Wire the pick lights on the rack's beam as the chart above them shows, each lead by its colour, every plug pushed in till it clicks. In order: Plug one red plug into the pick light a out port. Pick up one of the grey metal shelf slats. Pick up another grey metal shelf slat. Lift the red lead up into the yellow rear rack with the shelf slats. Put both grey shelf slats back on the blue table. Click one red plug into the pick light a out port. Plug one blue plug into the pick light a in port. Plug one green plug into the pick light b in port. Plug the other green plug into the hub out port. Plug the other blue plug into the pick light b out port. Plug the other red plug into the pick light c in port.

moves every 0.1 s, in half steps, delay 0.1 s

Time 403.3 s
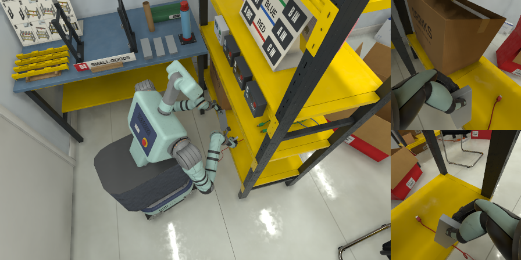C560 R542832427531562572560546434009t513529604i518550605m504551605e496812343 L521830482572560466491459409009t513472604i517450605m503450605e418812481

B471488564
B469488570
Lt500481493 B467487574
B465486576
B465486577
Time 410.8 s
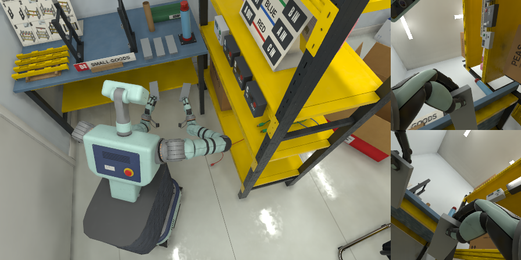C560 R463790482470509595502401511008t513529604i519550605m504550605e521777391 L416777475539501592499600500008t513472604i517450605m503451605e327808421

R503442512512488497500 L514436504507500500500
R503436510511490498500 L513434506507498500500e523490528
R503430510510492501500 L513434506507498500500
R503426510508492502500 L511436507505498501500
R503422510507492500500 L511440507505498501500
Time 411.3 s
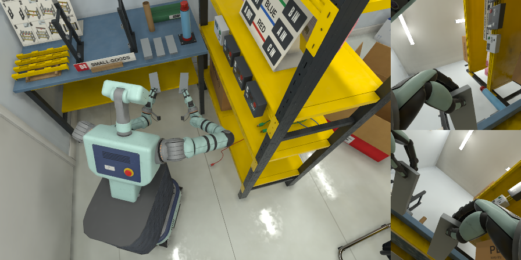C560 R464773486461500592501400500008t513529604i519550605m504550605e524768394 L420760477538496592498600505008t513472604i517450605m503452605e334806426

R504422511509492499500e509458516 L513440506507498500500
R504424514510492501500 L514444508507498500500
R503426517508492502500 L513450511507498500500
R502432515508492502500 L514456513
R499438514507492500500 L515460514504500500500t499481493i501512496e520478530
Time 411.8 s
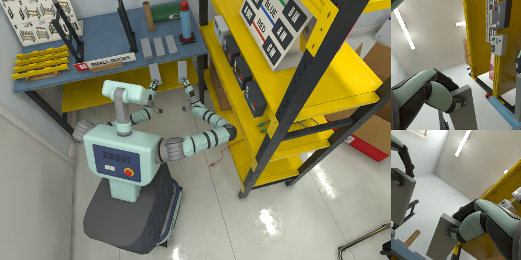C560 R465753490454493588502400493008t513529604i519550605m504550605e527757397 L425745480536491593497599511008t513472604i516450605m503452605e342803433

R497444515507492500500 L514464520
R496452521505492501500 L511468531500500500500
R493460536502492499500 L509474543497500499500i499511496m500508496
R490464547499492498500 L507478552497500499500
R488468551497492499500t501517494i498485494 L506480550
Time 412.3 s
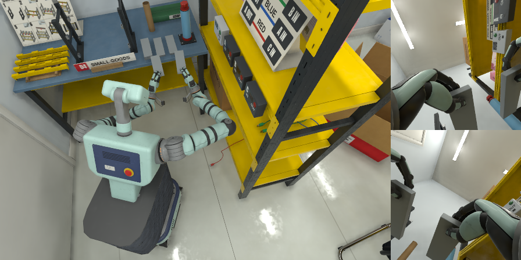C560 R464740498446490584503401490008t513529604i519550605m504550605e525752402 L429737489536491593498599511008t513472604i518450606m503451605e347797440

R485474550497492499500 L506482545498500501500
R488482539e476490537 L502486536
R492486526498498501500i500486494m500494498 L500490523
L499492510
R497496499 L498494501500500500500
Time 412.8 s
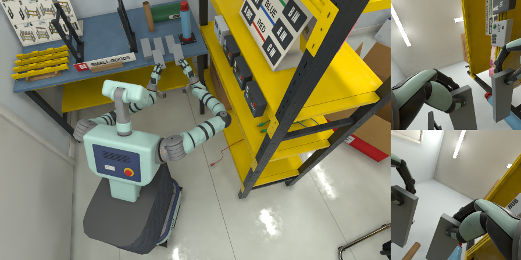C560 R461736509442491581504400492008t513528604i518549605m503550605e520749412 L430735500536492593497600509008t513472604i518450606m502452605e349792446

hold
hold
hold
hold
L497496495
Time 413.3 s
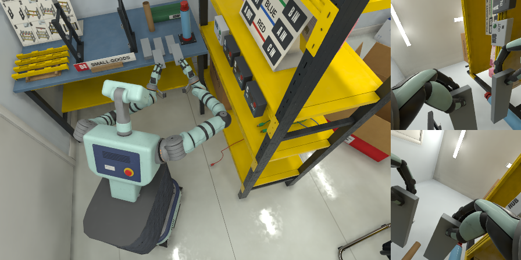C560 R461736509442492581504400492008t513528604i519549605m503550605e520749412 L430735500536493593497600509008t513472604i518450606m502452605e349792447

L495496496
L496496498
hold
hold
R497498502502500499500 L498498504
R495498507 L496500509503500501500
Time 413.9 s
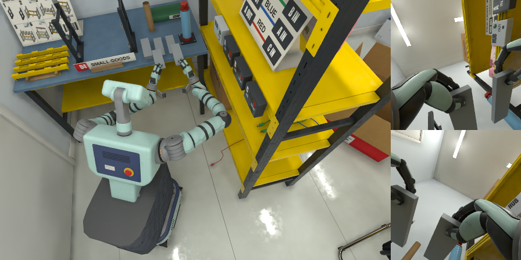C560 R461736509442492581504400492008t513528604i519549605m503550605e520749412 L430735499536493593497600509008t513472604i518450606m502452605e349792446

R493500516 L496502516
R490502519 L497504523503502501500
R491504524 L496506528505502501500
R488504528502502499500 L494508529505502501500
R488506528 L495508531503502501500
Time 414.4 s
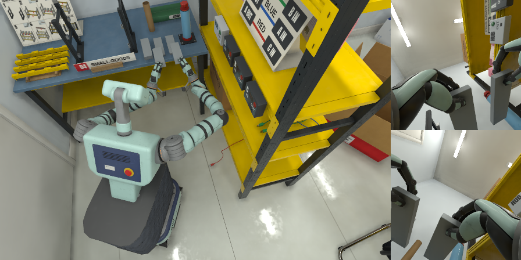C560 R460738514442491581503400492008t513528604i519549605m503550605e516751416 L430737505537490593497599512008t513472604i518450606m502452605e347790448

R488508528502500499500 L495508531504502502500
R488508528 L495508531505502501500e491480517
R487508529502502499500 L495510531505502501500
R488510528 L494510529
R487510526503502501500 L494508529504500502500
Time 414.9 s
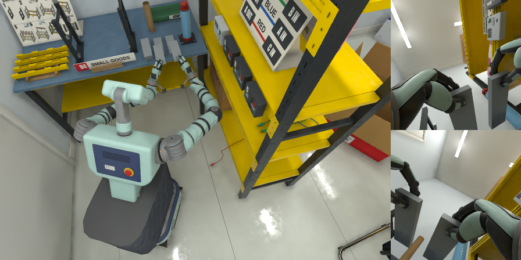C560 R457741523442491581502401490008t513528604i519549605m503550605e508753423 L429740515539487591496599516008t513472604i518450606m502452605e345785452

R488508528 L497510530
R488508528 L498512532503502501500
R486508527 L496510533
R485508525 L495510531500500500500
R486510524499500498500 L496512528
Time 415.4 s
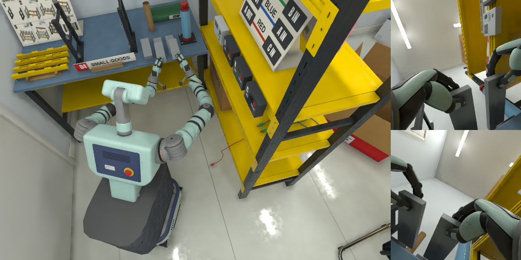C560 R454745532443490581503401489008t513528604i519549605m503550605e497756431 L428744524540485591495598518008t513472604i518450606m502452605e346782455

R489512520 L495514524
R492514514498502501500 L494514517498500501500t499482493i499512495
R495516507 L496514509
R497512499t502518493m501494497 L498512504
R499508494 L498508501
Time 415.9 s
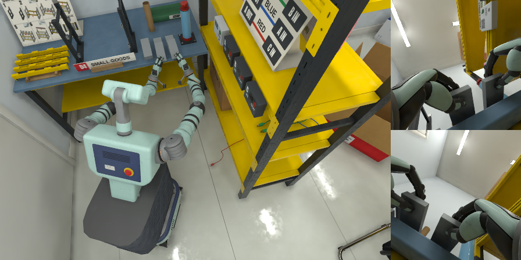C560 R452750538442491581503401490008t513528604i519549605m503550605e484758436 L427749531540486591495598517008t513472604i518450605m502452605e347780456

R499502494 L497504499
hold
hold
hold
Rt501509497i499493497m500497499 L501496497t500491497i500506498m501504498
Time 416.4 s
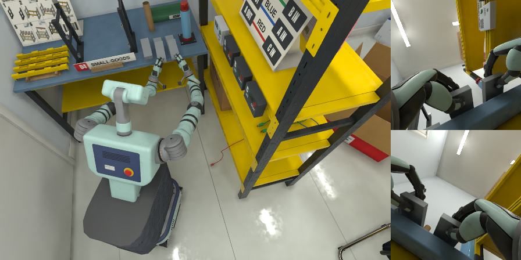C560 R452752539443491581503401490008t513528604i519549605m504550605e482759436 L427751531540486591495598517008t512472604i518450605m502451605e347780456

R499496491t500499500i500499500m500499500 Lt501500500i500500501m500501500
Ri500501500m500501500 Lt500501500i500499500m500499500
Rt500499500i500502500m500502500 Lt500501500i500499500m500498500
Rt500499500i500502500m500502500 Lt500501499i500498499m500498499
Rt500498500i500502500m500503500 Lt500502500i500497500m500497500
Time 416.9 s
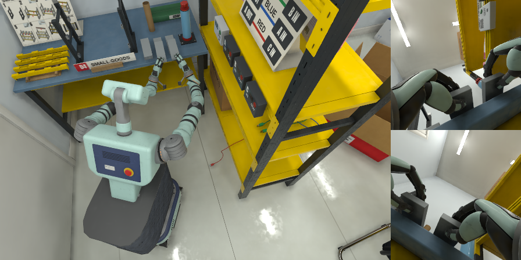C560 R452752538443491582503401490013t513526604i519552605m504552605e483759436 L427751531540486591495598517013t512474604i518448606m502449606e347780456

Rt500492500i500509500m500508500 Lt500508500i500491499m500491500
Rt500491500i499512499m500510499 Lt500510500i500489499m501489500
Ri499508500m499507500 Li500491499
Rm499504500 Li500496500m501496500
Li500500501
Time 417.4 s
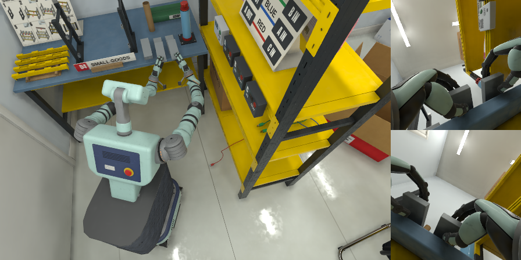C560 R452752538443491582503401490032t513518604i518563605m504562605e483759436 L427751531540486591495598517034t512483604i518437605m503438605e347780456

hold
L500496496
hold
hold
R499494491 L500496496
R500496488495500496500t500496500i500502500m500503500 L502496492495498499500t501502501i500497500m500497500e504500500
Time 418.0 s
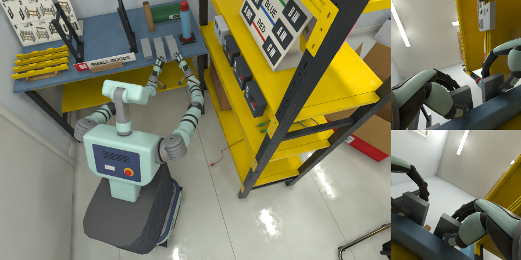C560 R452752538443491582503401490033t513517604i518563605m503563605e483759436 L427751531540486591495598517034t512484604i518437606m503437605e347780456

R502496480488500491500 L504496484484494500500
R504494475484500488500t500495500i500504500m500504500 L506494478476492502500t500505500i500495500m500495500
R503492473482500489500t500496500i500504500m500503500 L507494477475492501500
R501496474481498488500t500496500i500505500m500504500e548474479 L506496478475492501500t500504500i500496500m500496500
R502498476481498488500t500496500i500504500m500504500 L504498479475492501500t500504500i500497500m500497500
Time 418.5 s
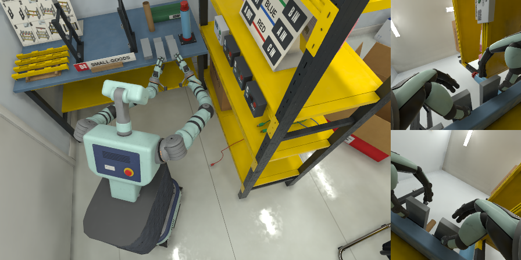C560 R452752534443506582494400504043t513511604i518567605m503567605e498756430 L428752527534503594494600499044t512489604i518432606m503432605e348785452

R502496476481500488500t500496500i500504500m500504500 L504496479475492501500t500504500i500496500m500496500
R501496474481500488500t500495500i500504500m500504500 L505496481475492501500t500504500i500496500m500496500
R502498476480498486500t500496500i500504500m500504500 L502498480474494503500t500504500i500496500m500496500
R506502478479498484500t500494500i500506500m500506500 L498500480474496506500t500506500i500494500m500494500
R507502480478500483500t500496500i500504500m500504500 L498502480474500506500i500496500
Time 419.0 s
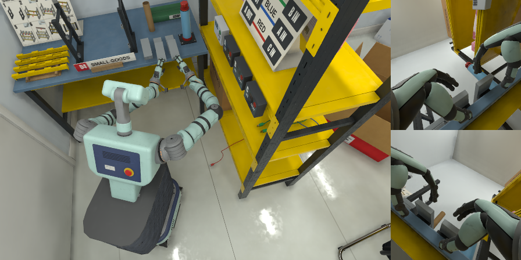C560 R453754528445529578482404522056t513505604i518574606m503574605e509748423 L429753522528528592492596473056t512495604i518426606m503426605e352790448

R510502481477500484500t500493500i500507500m500507500 L498502480475500508500t500507500i500493500m500493500
R507502480477500484500t500496500i500504500m500504500 L498502480473500509500i500496500m500496500
R507502480478498483500t500492500i500507500m500508500 L498502480472500507500t501508500i500493500m500493500
R504502484482498485500 L497502483476500507500
R499502491487500489500 L498502492484500505500
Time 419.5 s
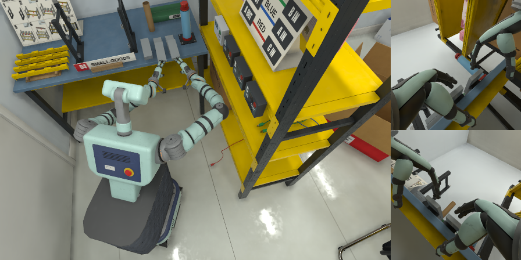C560 R456757523451553570467415541076t513495605i518584606m503583606e516739418 L429756517525552581485585450077t513505605i518416606m503417606e354788449

R498504497489500493500 L497504499489500504500
R497504499490500494500 L497504499490500503500
R497502499492500493500 L497502499489500502500
R497504499492500493500 L496502500489500502500
R497502499494500494500 L497502499492500502500
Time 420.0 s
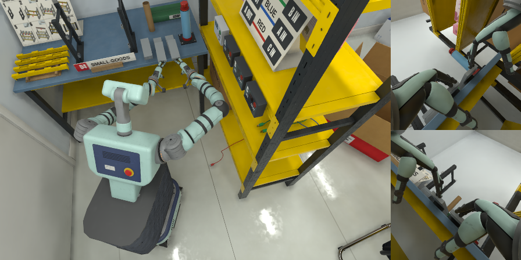C560 R456759523455562564462422549080t513493604i518585606m503586605e516733418 L429758517523562575482578440080t513507604i518415606m503415605e354786451

hold
hold
hold
R497496499 L497496502
R497496502 L496496505
R497498502 L495496507
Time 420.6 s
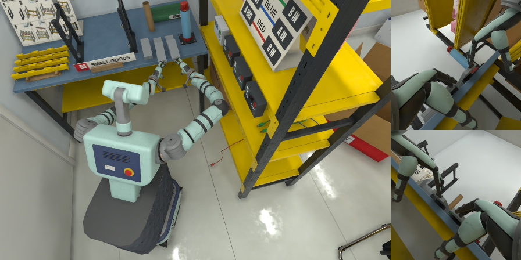C560 R457760523456564563460424551080t513493604i518585606m503586605e515731418 L429759517523564573482577439080t513507604i518415606m503415605e354786451

R496498505 L496496509
R494496510 L495496512
R493496516 L494498517
R490498519 L493498520
R489498520 L490496519
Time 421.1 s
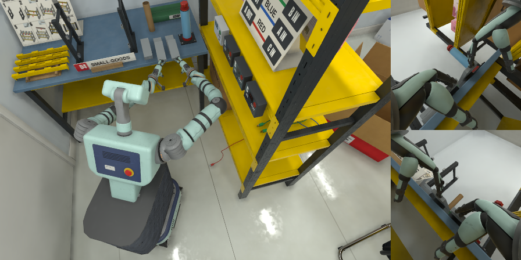C560 R456760526456564563460424551080t513493604i518585606m503586605e512730421 L428759521523564573482577439080t513507604i518415606m503415605e354785452

R492496521 L492494518
R492494521 L493494520
R492496521 L494494522
R492494521 L493496520
R490494519 L493496520
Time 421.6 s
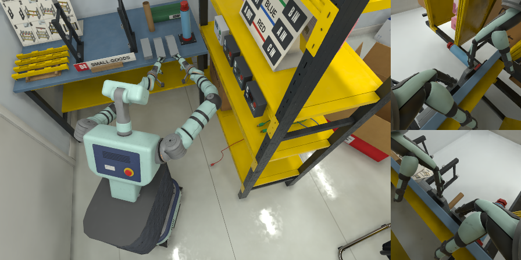C560 R454760533456564563460424551080t513493604i518585606m503586605e506730427 L427758527523564573482577439080t513507604i518415606m503415605e353783454

R490496519 L493496520
R492496521 L492496518
R492498518 L492496518
R493496511 L495494512
R496496505 L497494506
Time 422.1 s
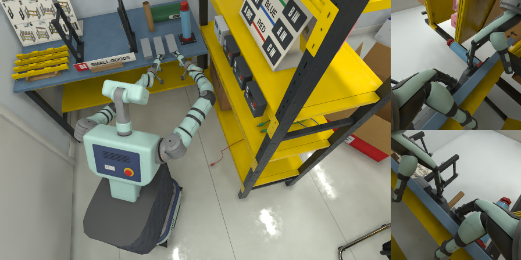C560 R452760540456564562460424551080t513493604i518585606m503586605e499729432 L425758533523564573482577439080t513507604i518415606m503415605e353781455

R498496504 L496496505
R497496502
L498496501
R500496496 L499496498
R503490485 L503492485
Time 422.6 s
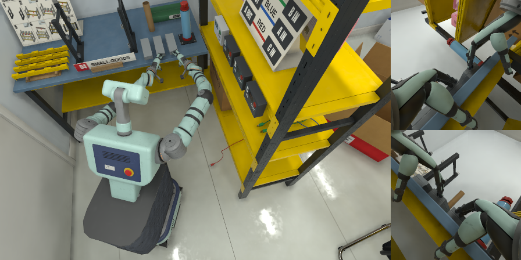C560 R451760541456564563460424551080t513493604i518585606m503586605e496730433 L425758535523564573482577439080t513507604i518415606m503415605e352780456

R504486475 L505490474
R505486469 L507486468
R506488466e521492485 L507486468
R506490466 L507486468
R505488469 L506488471
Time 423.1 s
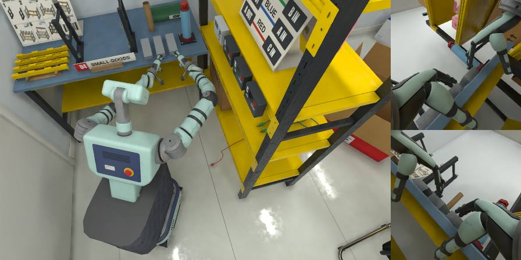C560 R453758536457564563460424551080t513493604i518585606m503586605e503728428 L426756529523564573482577439080t513507604i518415606m503415605e353781455

L505492481
R499496494 L500494493
hold
hold
R497498488t500501500m500499500 L498498480t500499500m500501500
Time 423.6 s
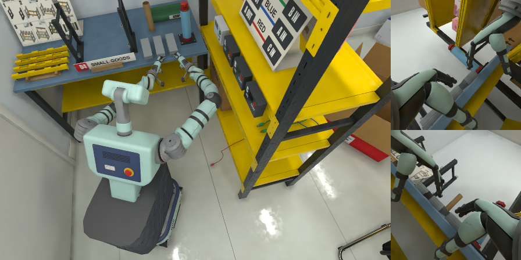C560 R454757532456564563460424551080t513493604i518585606m503586605e507727426 L427755525523564573482577439080t513507604i518415606m503415605e353781455

R496498481t500504501 L497502463t500496501
R497500474t500511502i499495501m500497500 L495510443t500489502i500504501m500503500
R495502468t500502500i499497500 L490516427t499498500i500502500m500502500
R497506463t500502500i499500500m500499500 L484522421t500498500i500499500
R494510457t500496499i500502499m500498500 L482530425t500503499i500495499m500501500
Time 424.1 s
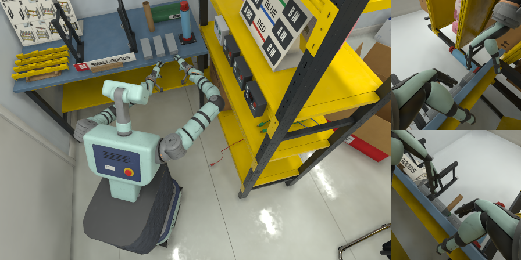C560 R454757527456565563460424551070t513500606i517581606m503583605e511729422 L426758513523564573482577439070t513500606i518419607m503417605e351786451

R492512458t500499500i500499500m500499500 L477536444497498499500i500498499
R493512460t500507501i500495501m500497500 L473542465494496497500t500500499i500500499m500502500
R490514459t500501500i500498500m500498500 L469552483488492495500i500502500
R488516460t500502500e514580476 L468562493483490494500t500497500i500499500
R488516460498500501500t500496499i501502499m500499500e503604473 L469572495482492492500t500490501i500505501m500504500
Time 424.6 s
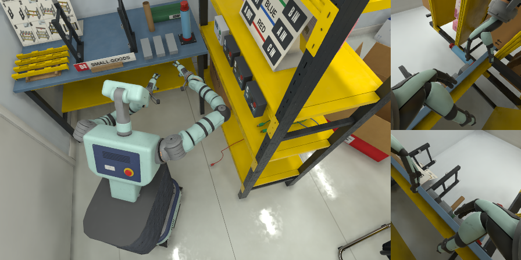C560 R453761517457565563460424551066t513501606i517580606m503581605e519742414 L419769500522567571485574435071t513502604i518418606m503419605e344796443

R492514458497500502500e500592472 L468578493482492492500t500499500i500503500m500502500
R496516461497500502500t500504500i500498500m500497500 L468582493481490490500i500502499
R494518462497500502500t500500499i500499500m500498500 L466584494481490490500t500503500i500501499m500501500e477528456
R493520465497500502500t500501500m500499500 L465584495482490492500t500498500i500498500
R494524466496500500500t500506501i500495501m500497500 L465578492482490492500t500492501i500501501m500503500
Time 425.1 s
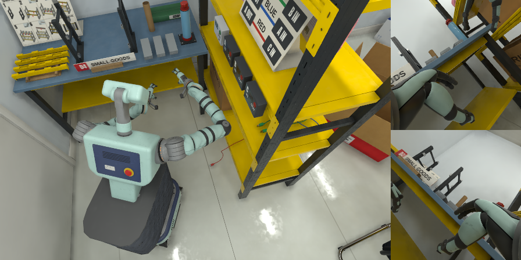C560 R452767507456566561461425554065t513501605i518580606m503578605e520763406 L410793499523577559497562421066t513499605i518421605m503421605e337804432

R494526466496500500500t500502500i500497500m500498500 L463574489482490492500t500499500i500502500m500501500
R494526466496500500500t500504500 L461572488483488494500t500494500i500507500m500502500
R494526466497498502500t500497499i500502499m500499500 L459568482485488495500t500502499i500501499
R495528468497498502500t500498500i500501500 L460564475484488493500t500500499m500502500
R498528469496500500500t500504500i500497500m500497500 L458564467484488493500t500493500i500503500m500505500
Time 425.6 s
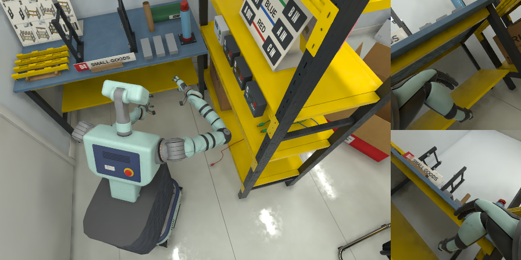C560 R451775498455568558462427556060t513504605i518577606m503576605e521770398 L400815495523584549510548413057t513494605i518425606m503424605e329808421

R496526470496500500500t500501500i500498500m500498500 L457564462484488496500t499500500i500503500m500502500
R496526473496500500500i500500499m500499500 L456562461483488494500t500502500i500502500
R496528473496500500500t500503500i500497500m500497500 L456560461484488493500t500503500i500501500m500500499
R496530473494500501500t500500499i500498500m500499500 L456560461485486495500m500501500
R496530473t500501500i500497500m500499500 L456558461485486495500t500499500i500502500e484504453
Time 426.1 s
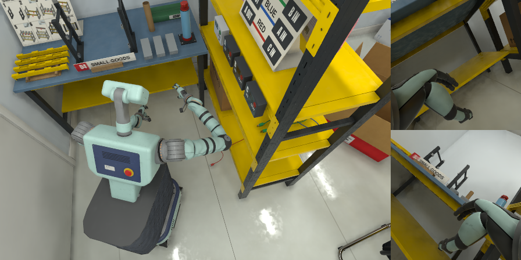C560 R451784490455570555462429559057t513505605i518575605m503574605e521777391 L388834485524589538523533408055t513494605i518427605m503427605e321811408

R495530475497500502500t500508500i500493500m500496500 L457556458486486496500t500496500i500502500m500501500
R495530475496500500500t500501500i500499500m500499500 L455554454486486496500t500498500m500502500
R496532477496498500500t500507500i500496500m500497500 L454552453486486496500t500496500i500502500
R498532476496498500500t500499500i500499500m500499500 L453550451486486496500t500491500i500506500m500504500
R498530476494500501500i500499500 L452548449486484496500t500498500i500501500m500501500
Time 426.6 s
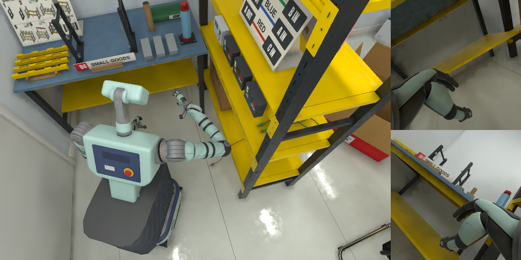C560 R450794483454572552463431562048t513509605i518570605m504571605e521781385 L375851472523593529536519409050t513492605i518429605m503429605e315811394

R499528478t499500500i500499500 L454544448486484496500t500494499i500505499m500504499
R498528480496500500500t500500499m500499500 L458538452487488498500t500503500i500499500m500501500
R497524483t500502500m500498500 L464532458490490499500t500502500i501500500m500501500
R498518485498500501500t500504500i500497500 L474524467492492498500i500499500
R498510489498500501500t500501500i500499500 L481514476495494499500
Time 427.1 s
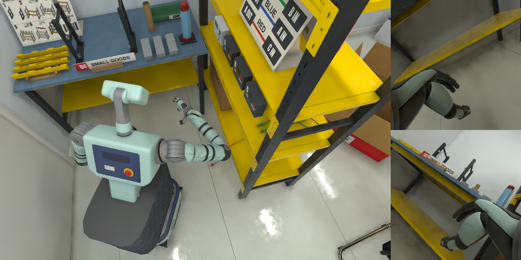C560 R449802478454574549463434565046t513510604i518568605m504569605e520784380 L363864458523595520548507413043t513488605i518432605m503432605e310808383

R497504495 L490506487
Ri500501500
hold
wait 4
L501498502
hold
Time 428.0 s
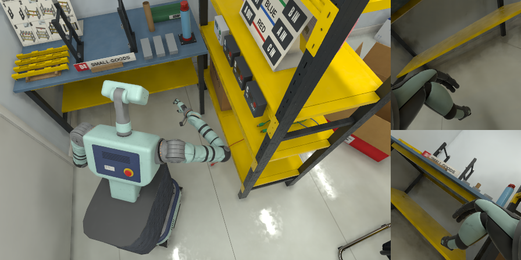C560 R449804476453574548464434566044t513511604i518568605m504568606e520785379 L361866455523596519551504414044t513489605i518433605m503432605e309807381

hold
L499496498
R499498498
R493512488500498493500
R477548465500496479500e478536478
R460588435502492464500e453568451
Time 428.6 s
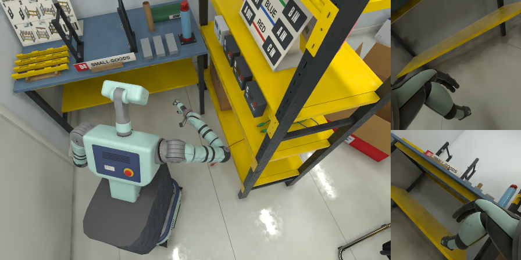C560 R448808474456576548460436565044t513511604i518568605m504568606e520785378 L361866455523596519551504414044t513489605i518433605m503432605e309808381

R450612406504486447500e429584421
R451618388504484435500e406584395
R464608379501486430500e389572377
R482588381495488429500e380552373
R499564394491490433500e382528386
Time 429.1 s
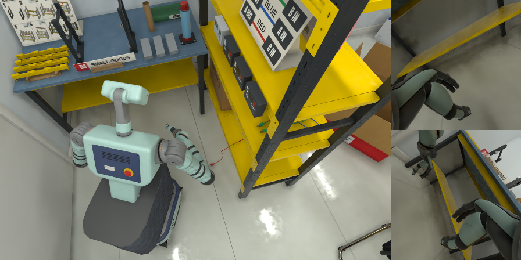C560 R438838446497589546424468557044t513511604i518568605m504568605e498806353 L361866455523596519551504414044t513489605i518433605m503432605e309807381

R510542413488492447500e398510409
R513524439488494463500e428500440
R508510470493498481500
R502500492
hold
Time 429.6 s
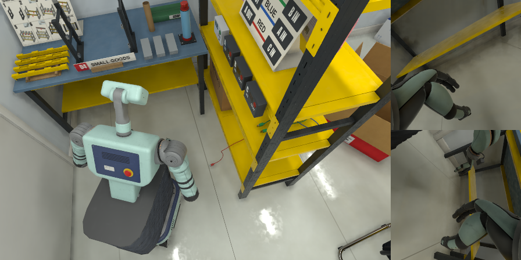C560 R441847429527587541415501553044t513511604i518568605m504568605e476809331 L361866455523595519551504414044t513489605i518433605m503432605e309807381

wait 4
R500498500
hold
hold
hold
B505501494
B513502484
R501500502 B523503472
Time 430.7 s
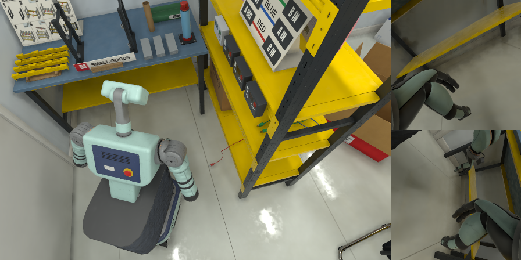C560 R442847430527587540416501554044t513511604i518568605m504568605e475809332 L361866456523595519550505414044t513489605i518433605m503432605e309807383

B532503461
B540504452
B547505443
B553505436
B558505430
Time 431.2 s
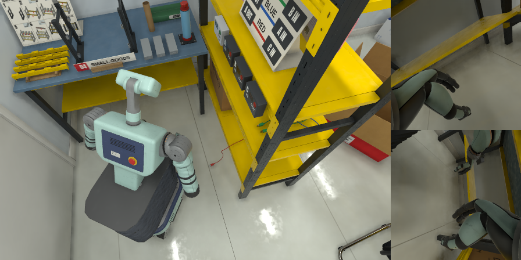C560 R460847440533587535426501567044t513511604i518568605m504568605e477809338 L385866479526595514535505407044t513489605i518433605m503432605e321808415

B561505426
B563505424
B563505425
B561504426
B558504429
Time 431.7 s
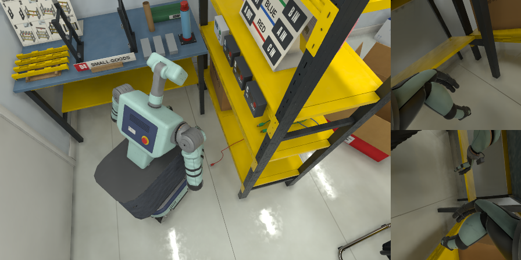C560 R494847450542588524448502585044t513511604i518568605m504568605e482809347 L433866508529596506508504400044t513489605i518433605m503432605e354808465

R501496497 B554505435
B548505442
B541504450
B534503459
B525503470
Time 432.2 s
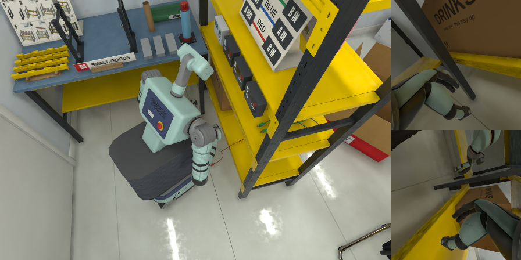C560 R524847450546588513469502595044t513511604i518568605m504568605e488809353 L479866522530596499484504401044t513489605i518433605m503432605e392807498

L499496498 B515502481
hold
hold
hold
hold
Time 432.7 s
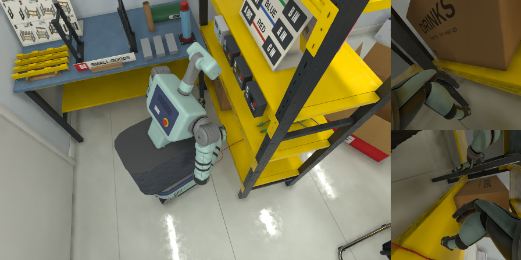C560 R532847449547587511476501597044t513511604i518568605m504568605e490809354 L492866523530595498477505403044t513489605i518433605m503432605e403807505

hold
hold
hold
R508500502t500501500m500499500
R519504505t500506500i500496500m500497500
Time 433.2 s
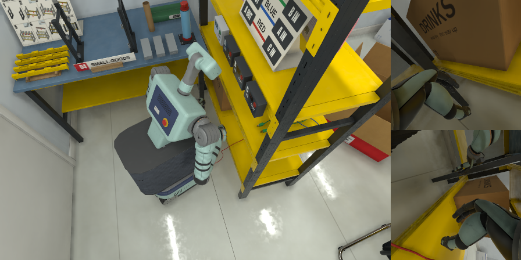C560 R532847449547587511476501597044t513511604i518568605m504568605e490809354 L491866523530595498477504403044t513489605i518433605m503432605e403808505

R533510509t500502500i500498500
R543514510t500504500i500497500
R551516512t501512498i500492499m500495499
R557518515t500503500i500498500m500498500
R561520518t500497500i500501500
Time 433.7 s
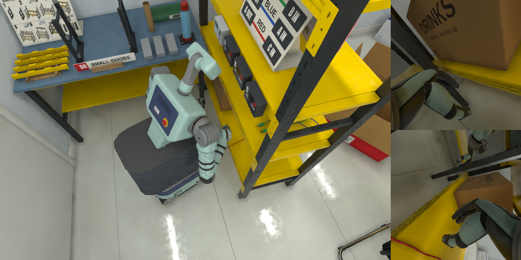C560 R542851451547588511475502597033t513518604i518563605m504564605e499811357 L491866523530596498477504403044t513489605i518433605m503432605e403808505

R561522518m500501500
R560520516
R561520513e551498524
R561520513500498500500
R562518515
